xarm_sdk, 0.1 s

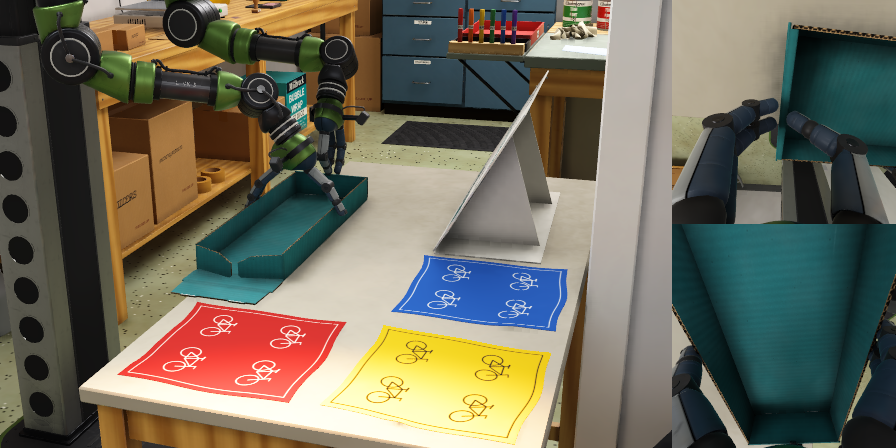R 471 -35 34, 0 0 -100, -100 0 0, 126, tips 0 -95 132, 12 93 135, -12 91 135. L 473 165 63, 0 0 -100, 0 -100 0, 9, tips 0 12 140, 12 -15 145, -12 -15 145. Base. Camera 1119 -1645 621, -31 89 -34, 95 33 -1
right.set_servo_cartesian([471.4, -34.8, 34.0, -179.8, 0.0, -89.9])
right.set_gripper_position(850)
right.move_thumb(0.0, -95.0, 132.2)
right.move_index(11.5, 93.0, 134.5)
right.move_middle(-11.5, 91.0, 134.9)
left.set_servo_cartesian([473.0, 165.3, 62.9, 180.0, -0.1, -0.1])
left.set_gripper_position(63)
left.move_thumb(0.0, 11.5, 139.7)
left.move_index(11.5, -14.7, 145.5)
left.move_middle(-11.5, -15.0, 145.0)
base.move(0.0, 0.0, 0.0)

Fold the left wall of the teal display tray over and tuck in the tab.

right.set_servo_cartesian([471.0, -35.0, 32.6, -180.0, 0.1, -90.0])
right.move_thumb(0.0, -89.6, 135.8)
right.move_index(11.5, 91.3, 135.7)
right.move_middle(-11.5, 87.8, 136.8)
left.set_servo_cartesian([473.1, 164.5, 77.2, 180.0, 0.0, -0.2])
left.set_gripper_position(92)
left.move_thumb(0.0, 15.5, 142.7)
left.move_index(11.5, -18.7, 146.5)
left.move_middle(-11.5, -18.0, 146.0)
base.move(0.2, 0.0, 0.0)
